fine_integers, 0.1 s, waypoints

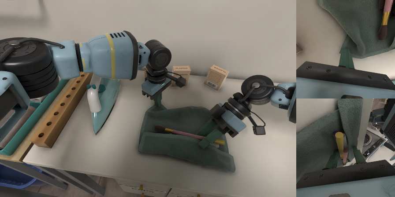R 430 -126 853, -43 57 -70, -85 0 53, 44. L 567 28 839, -6 -8 -100, -84 55 1, 0. Base. Head 9 49. Camera 201 12 1280, 65 10 -75, 15 -99 0
42959,-12553,85276,-18395,21975,12000,4359,56693,2839,83939,14490,-26846,647,0,0,0,0,1515,8487

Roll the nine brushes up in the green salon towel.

42968,-12544,85278,-18394,21969,12003,4410,56921,3066,83400,15210,-26507,712,33,1,39,1,1545,8487
